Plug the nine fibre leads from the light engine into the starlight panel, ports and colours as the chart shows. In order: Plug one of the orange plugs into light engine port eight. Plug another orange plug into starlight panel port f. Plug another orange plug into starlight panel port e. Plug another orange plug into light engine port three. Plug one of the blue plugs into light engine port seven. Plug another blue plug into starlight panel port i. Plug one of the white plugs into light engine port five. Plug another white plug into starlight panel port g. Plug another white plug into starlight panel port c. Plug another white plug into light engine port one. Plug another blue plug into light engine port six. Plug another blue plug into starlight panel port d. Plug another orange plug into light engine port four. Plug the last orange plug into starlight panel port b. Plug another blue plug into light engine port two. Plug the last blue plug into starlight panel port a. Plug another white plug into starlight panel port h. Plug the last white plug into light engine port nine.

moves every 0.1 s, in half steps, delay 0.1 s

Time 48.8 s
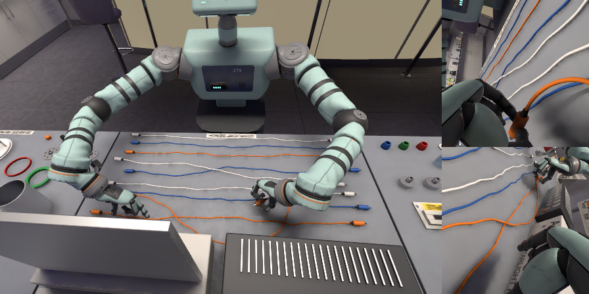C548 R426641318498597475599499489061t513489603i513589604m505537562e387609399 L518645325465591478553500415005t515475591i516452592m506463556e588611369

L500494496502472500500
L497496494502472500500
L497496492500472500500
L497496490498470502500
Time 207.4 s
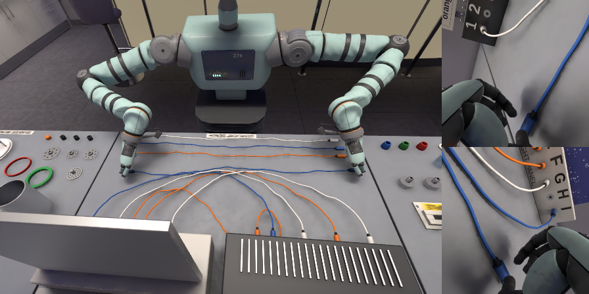C548 R407652364458591504490500401010t514523590i514556592m505537562e371605434 L602652356542591499502500600011t514478590i515444591m505463562e636591430

R498514502 L500514502
R498510502 L500508502
hold
hold
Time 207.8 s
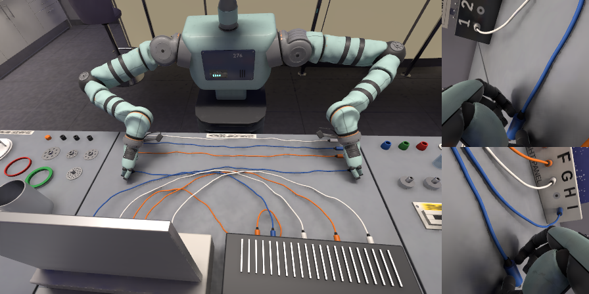C548 R407655364458591504490500401010t514523590i514556592m505537562e372606434 L602656356542591500501500600011t514478590i515444591m505463562e636593430

hold
hold
hold
L502500502
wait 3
Li499500501
R502498500
Lt500499501
R500500502
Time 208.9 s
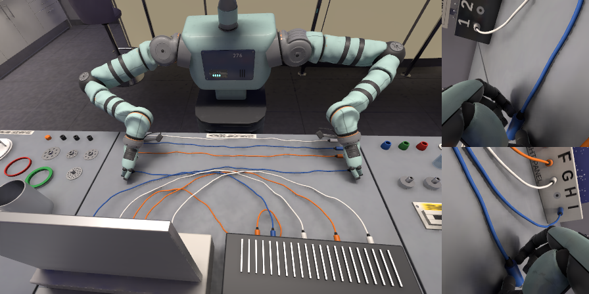C548 R407655364458591504490500401010t514523590i514556592m505537562e372606434 L602656356542591500502500600011t514478590i514444591m505463562e636593430

hold
Li499500501
Lt500501500
hold
Rt500502501i500497500 Lt500498500i500503501
Rt500504500i500495500 L502498502t501495500i501505500
Rt500504500
Ri500495500 Li501505500
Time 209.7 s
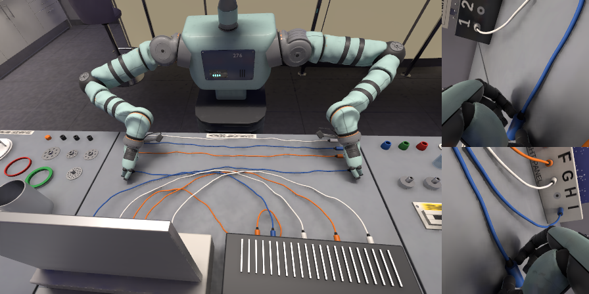C548 R407655364458591504490500401007t514525590i515553591m505537562e372606434 L602655356542591500502500600007t514475591i515447592m505463562e636593430

R500498502t500502500i500495500 Li500505500
Ri500497500 Lt500501499i500502499
Rt500501499i500497499m500500499 Lt500497497i501505497m500500498
Rt501505497i501494497m500500497 Lt501492495i502508495m500500497
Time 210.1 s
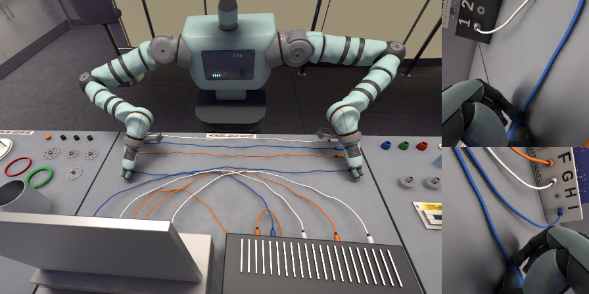C548 R407655364458591504490500401004t514527591i515550592m505537562e372606434 L602655356542591500501500600005t515474591i515450592m505463562e636593430

R500498504t501509495i502491495 Lt501494497i501505497
Rt501507496i501493496m500500497 Lt500496499i500504499m500500497
Rt501505498i501495498m500500497 Lm500500497
Rt501504499
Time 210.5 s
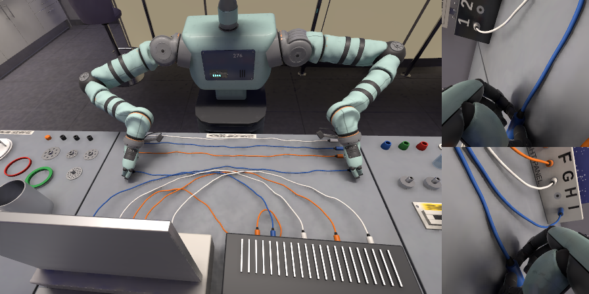C548 R408655364458591504490500401003t515528589i515549591m505537559e372606434 L602656356542591500501500600003t515473589i515451591m506463558e636593430

R500498502m500500497 Lm500500497
Rt500504499 L500498502
Rm500500497
Lm500500498
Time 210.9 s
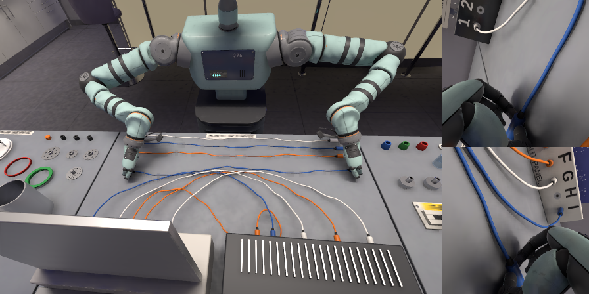C548 R407655364458591504490500401003t515527590i515549591m505537556e372606434 L602656356542591500501500600003t514473590i515451591m506463555e636593430

hold
Rm500501498 L500496502
R501488506502500500500 L501486506502502500500
R501476512504500500500 L501474508506502499500m500499499
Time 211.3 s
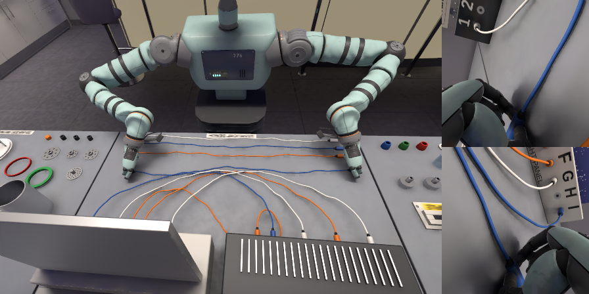C548 R408655364458591505490501401003t515527590i515549591m505538553e372606434 L602655357542591500502499600003t514473590i515451591m506463554e636591430

R501470514506498499500 L499470510508502499500
R503472514510498499500 L499472510508502499500
R504474516514498501500 L499474512512502499500
R504476518518498500500 L499476514518502496500
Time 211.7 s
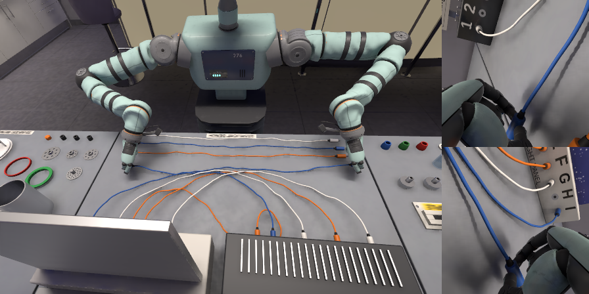C548 R408649367458590511491508401004t515527590i515549591m505538553e371601433 L602649359543590506504492600004t514473590i515451591m506462553e635584430

R502478520522496498500 L499478514522504496500
R502480520526496497500t501505498 L502480516526504497500
R504478520526496499500t501506497i501494497 L500478516526504497500
R504476518524494500500t501507497i501493497 L497476514524506498500t501496499i501505498
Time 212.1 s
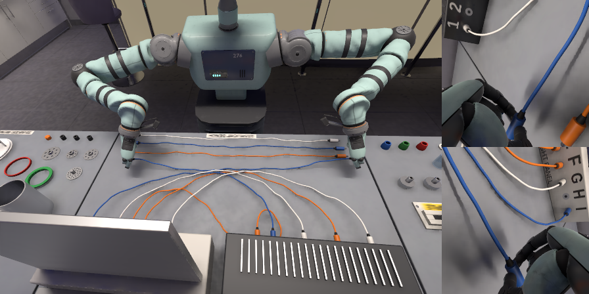C548 R409645372458587526495526404003t515527590i515549591m505538553e371596430 L602645362546587521506473596004t514473590i515451591m506462553e634580427

R505472512516492498500t501506497i501494497 L497472508516508498500t501497499i501504498
R507464505508490497500t501507497i501493497 L496464504508512499500
R506454499502482498500t501504498i501496498 L492454501502518500500
R505450493500478498500 L488448497500524502500
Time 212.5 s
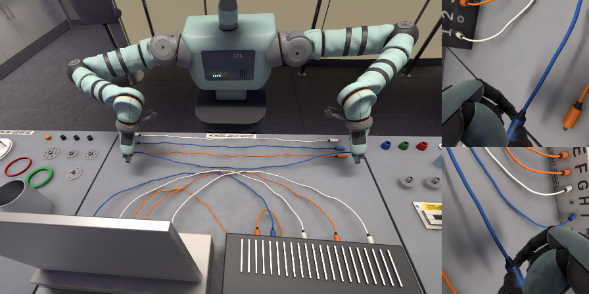C548 R410637373456585528504533406003t515528590i515549591m505538553e371591430 L601637363549584523516466593004t515473590i516451591m506462553e633574427

R507460487500476496500 L485460495498526504500
R510476483498474496500 L483476492498526504500t501495498i501505497
R516486480498472498500t500505498 L477486488498528504500t501494498i501506497
R520488478498472498500t500504499 L472490485498528504500t500496499i500504498
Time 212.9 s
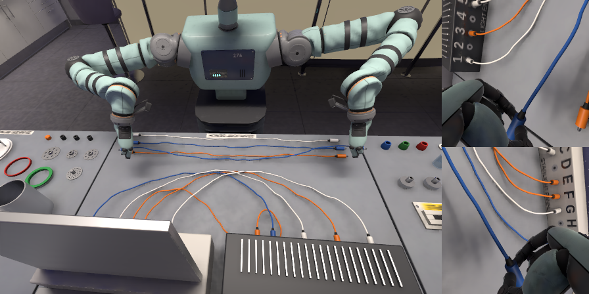C548 R413631369453587518524532408004t515527590i516549592m505538553e371591429 L597631360550586512536467588004t515473590i516451591m506462553e632568429

R523488474498472496500 L466490481498530504500
R523488472498470496500 L460490480498530502500
R525488469496470496500t500505498e512530477 L452492479498530502500
R527490467496470496500t501506497i501494497 L447492475498532504500
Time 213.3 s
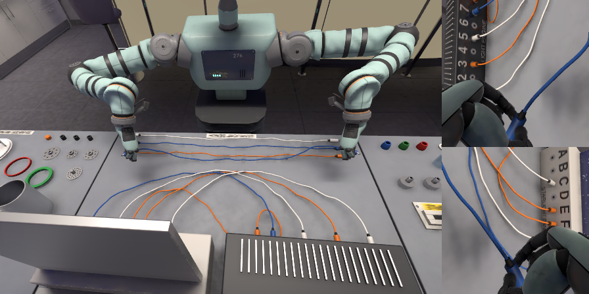C548 R418629362453588506545530416004t515527590i516549591m505538553e373595425 L588630355549587499555469577004t515473590i515451591m506462553e633581423

R529494465498470498500t501508497 L445492473498532504500
R528494463498470498500i501492496 L445492471498532504500
R528494463498470496500t501509496i501491495 L447494469496532504500t501494497i501505497
R529494465496470496500t501510495i502490494 L448494467496530504500t501493497i501506497
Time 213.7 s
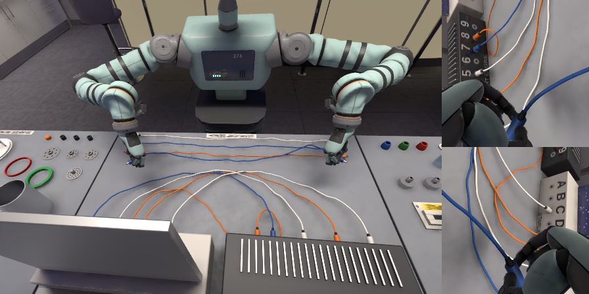C548 R425628353454589494564528428003t515528590i515549591m505538553e377601418 L575629347545588487574472561004t515473590i515451591m506462553e630592412

R527496465496470496500 L451494469498530504500t501492497i501507496
R524498463498472496500t501511495 L453496469498530504500t501491496i502508495
R526500463498472496500 L450500465496530504500i502509495
R528502463496472496500e531532471 L448506463496530504500t501491496
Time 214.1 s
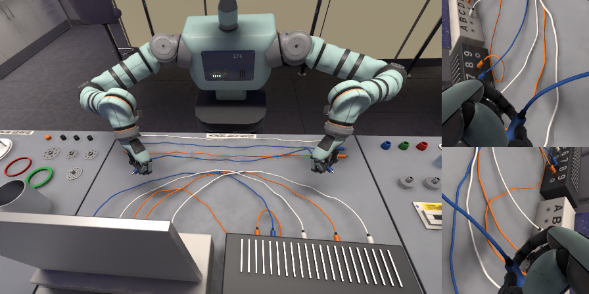C548 R431629344460590483579525444002t515528590i516549591m505538553e382606412 L564629339538589476587474542003t515472590i516451591m506462553e623600402

R530508463496472498500 L446510461498530502500t501490496i501510495e453546454
R530514463498472498500 L446514461498528502500
R528516463498472496500 L448514463496528504500
R529516465496474496500 L452514465496528504500
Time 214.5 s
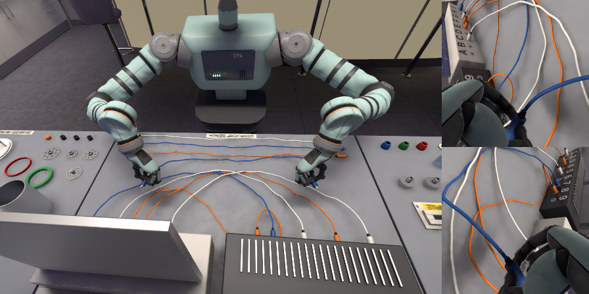C548 R438632334466590474590522462002t515528590i516549591m505538553e389612406 L552632329530590467595477522003t515472590i515451591m506462553e613609393

R527516467496476498500 L454514464498524504500
R525516467498476498500 L456516464498522502500
R521518468498480498500 L462518464496520502500
R517518468498482498500 L468518463496518502500
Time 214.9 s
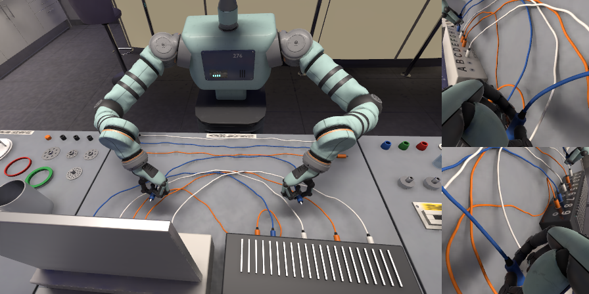C548 R444637326473590467595521478002t515528590i516549591m505538553e396616401 L542637320521590462598479505003t515472590i515451591m506462553e603613386

R513516469498484498500 L472516465498516502500
R509516471498488498500 L478514466498514502500
R503516472498492498500 L485514469498510502500
R501514474498492498500t502510496i501489494 L489514471498508502500
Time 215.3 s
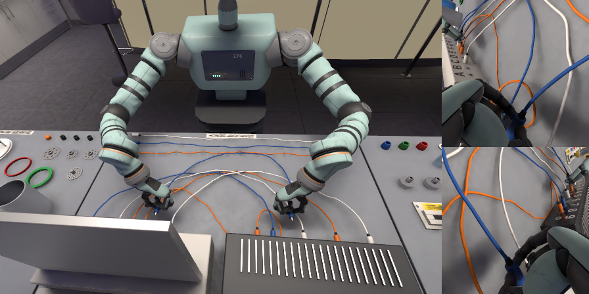C548 R446641318478591464597519488002t515528590i516549591m505538553e402617397 L537641312516590460598480494003t515472590i515451591m506462553e595615381

R502514476498494500500 L491516473498506500500
R500516476498496500500 L494516477498504500500
R500516476498496500500 L496516478498504500500
R498512480498496500500 L498514480
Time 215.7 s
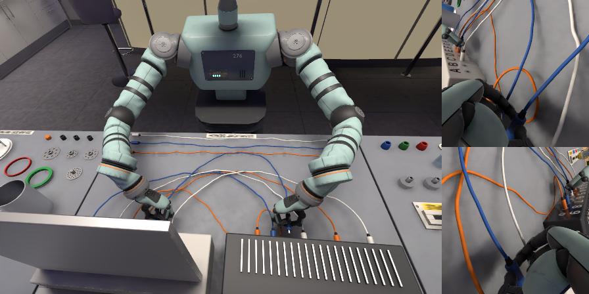C548 R446646312480590462598519492002t515528590i515549591m505538553e407618394 L535645306513590458598481490003t515472590i515451591m506462553e589616379

R499506490 L499508490t501491497
Rt501509496i502491495 L502500500500500500500i502509496
R500496502t500505498i501494497 Lt500495498i501506498
Rt500504499i501495498 L500496502
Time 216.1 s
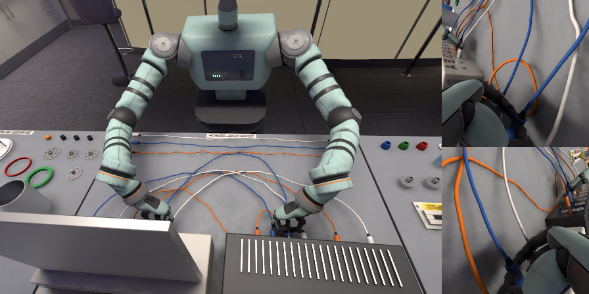C548 R446647310480590462598519493003t515528590i516549592m505538553e408618393 L535647304513590458598481489003t515472591i516451592m506462553e588616378

hold
Rt500505498
Lt501493497i501508496
L498494502504498500500t501492497
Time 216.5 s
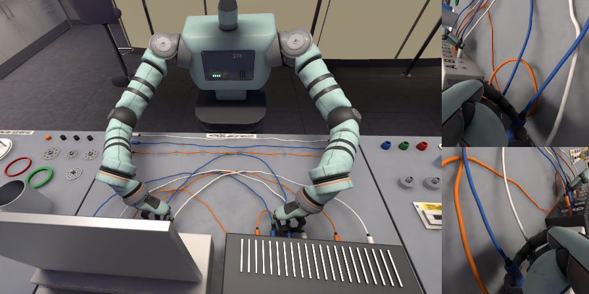C548 R446647310480590462598519493003t515527590i516549592m505538553e408618393 L535647304513590458598481489003t514473590i515451592m506462553e588616378

L498492500506496499500
L498494498506496499500
L498494498506496499500
L498494496506496499500
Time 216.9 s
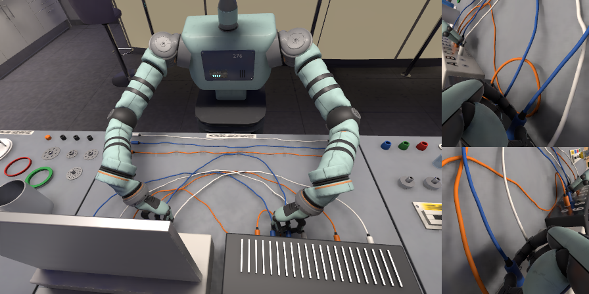C548 R446647310480590462598519493003t514527590i516549592m505538553e408618393 L535646303515592463598481491003t514472591i515452592m506462553e586614377

L498494496504496500500
L498496496502498500500t501491496i502509495
L498498496t501490495i502510494
L498498496t501488494i502511493
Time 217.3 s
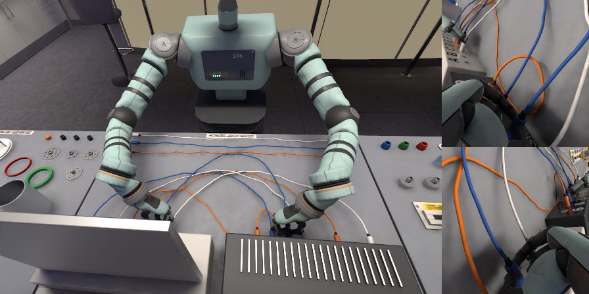C548 R446647310480590462598519493003t514527590i516549592m505538553e408618393 L534646302515593466598481492003t514473590i515452592m506462553e584613375

L498496496t502487493i503512492
L498498498t502485493i502514492
L498498498t501484492i500514491
L500496502
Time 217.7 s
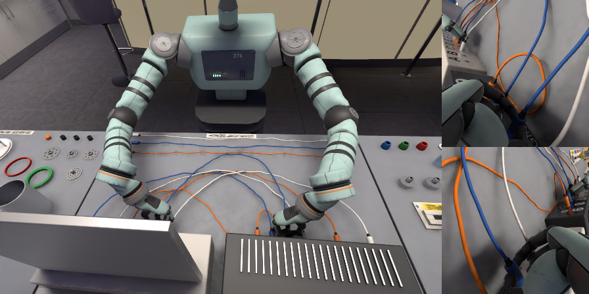C548 R446647311480590462598519493003t514527590i516549592m505538553e408618393 L534646301515593466598481492002t515472590i516452592m506462553e583613375

L500496504
hold
hold
hold
hold
